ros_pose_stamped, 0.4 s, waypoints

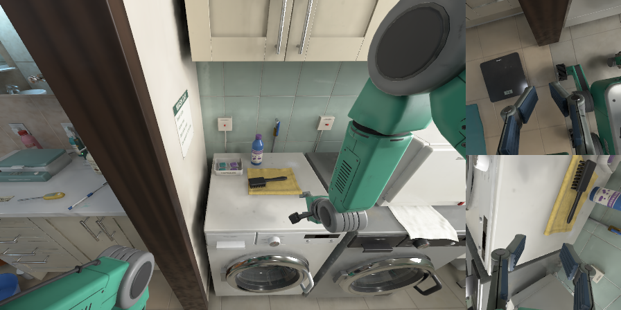R 518 -259 1000, 69 -3 -72, 72 10 69, 50. L 201 278 574, 37 0 -93, 0 -100 0, 20. Base. Head 0 35. Camera 132 0 1497, 81 0 -58, 0 -100 0
right_pose: {position: {x: 0.5177, y: -0.2590, z: 0.9999}, orientation: {x: 0.626, y: 0.685, z: 0.238, w: 0.287}}
right_gripper: {position: 0.0499}
left_pose: {position: {x: 0.2014, y: 0.2785, z: 0.5743}, orientation: {x: 0.982, y: 0.001, z: 0.189, w: 0.001}}
left_gripper: {position: 0.0199}
base: {forward: 0.0000, left: 0.0000, turn_left: 0.000}
head: {pan: -0.002, tilt: 0.617}

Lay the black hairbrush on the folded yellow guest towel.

right_pose: {position: {x: 0.4396, y: -0.2848, z: 1.0299}, orientation: {x: 0.643, y: 0.694, z: 0.192, w: 0.260}}
left_pose: {position: {x: 0.2014, y: 0.2780, z: 0.5747}, orientation: {x: 0.982, y: 0.000, z: 0.189, w: 0.001}}
base: {forward: 0.0003, left: 0.0002, turn_left: 0.001}
